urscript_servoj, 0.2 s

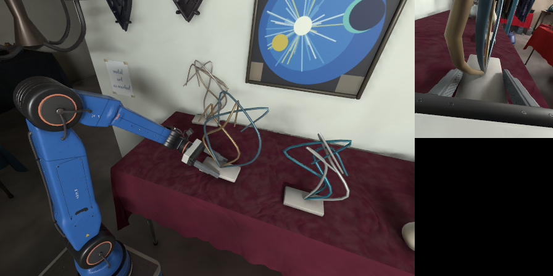R joints 16 3 132 -87 67 -48, 701 -455 45, -3 -95 -32, -100 3 1, 90. Camera 60 -653 684, 75 31 -58, 38 -92 1
servoj([0.2787, 0.0597, 2.3002, -1.5104, 1.1687, -0.8387])
rq_move(76)

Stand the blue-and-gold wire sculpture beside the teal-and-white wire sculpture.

servoj([0.2932, 0.0547, 2.3077, -1.5385, 1.1598, -0.8325])
rq_move(96)
